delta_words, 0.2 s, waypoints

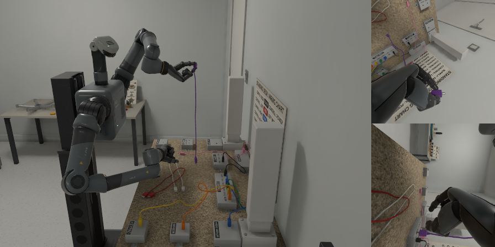R -60 686 1382, 75 53 40, -34 -20 92, 11, tips 17 27 123, 25 66 125, 6 44 75, -13 40 66. L 39 226 1461, 91 -37 16, -34 -92 -22, 4, tips 17 -31 124, 24 -58 125, 6 -45 64, -14 -43 56. Base. Camera 808, 0 34 94, 100 0 0

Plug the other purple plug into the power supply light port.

R right 0t500500500i500500500m500500500r500500499 L right 0 close 4t502491497i499510496m500500500r500500500 B500500500
